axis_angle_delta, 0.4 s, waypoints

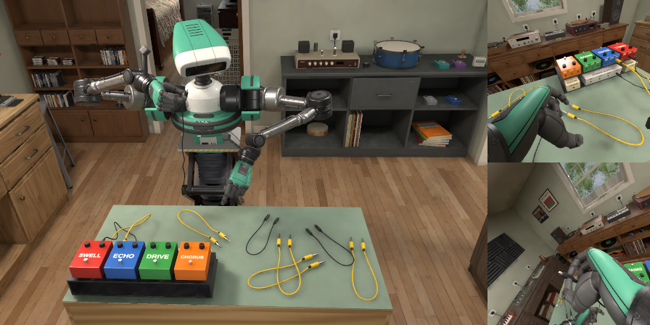R 494 28 513, 0 96 -26, 100 0 0, 0, tips 17 36 105, 19 56 107, 6 45 63, -10 42 56, -22 42 51. L 496 123 144, 0 -47 -88, -100 2 -1, 46, tips 15 -4 125, 15 -88 126, 6 -44 74, -10 -40 65, -21 -39 59. Base. Camera 1640 276 992, -85 -6 -53, -5 100 -3

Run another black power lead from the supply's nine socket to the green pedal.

right position: 0.3 0.1 -0.1; gripper: 0.0; thumb: 0.2 0.6 -0.2; index: 0.1 -0.7 -0.3; middle: 0.0 0.0 0.0; ring: 0.0 0.1 0.0; little: 0.0 0.0 0.0
left position: 0.3 -2.7 -3.5; rotation: -0.99 0.12 0.11 7.1; gripper: 3.7; thumb: 0.0 -0.6 0.0; index: 0.0 0.8 0.0; middle: 0.0 0.0 0.1; ring: 0.0 0.0 0.1; little: 0.1 0.0 0.0
